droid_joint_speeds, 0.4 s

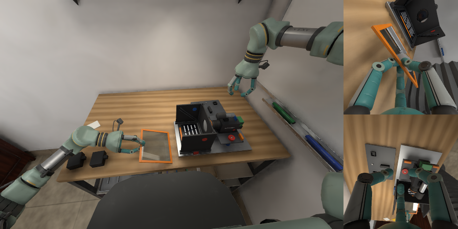R joints 119 43 -126 73 -96 99 11, 570 -371 990, 0 0 -100, -94 34 0, 40, tips 0 -28 147, 24 14 147, -24 14 147. L joints 28 47 -40 104 -86 69 -87, 425 101 828, 0 -93 -38, 0 -38 93, 0, tips 0 9 146, 6 -4 146, -5 -4 146. Torso joints 309. Base. Head -6 46. Camera 106 -8 1345, 69 -7 -72, -10 -100 0

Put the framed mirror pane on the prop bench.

[0.00, 0.00, 0.00, 0.00, 0.00, 0.00, 0.00, 0.72, 0.000, 0.000, 0.000, 0.000, 0.000, 0.000, 0.000, 0.000, 0.000, -0.03, -0.01, -0.01, -0.05, 0.02, 0.00, -0.08, 1.00, 0.000, 0.005, 0.002, 0.006, -0.002, 0.003, -0.003, -0.001, 0.003, 0.000, 0.000, 0.000, 0.000, 0.00, 0.00]
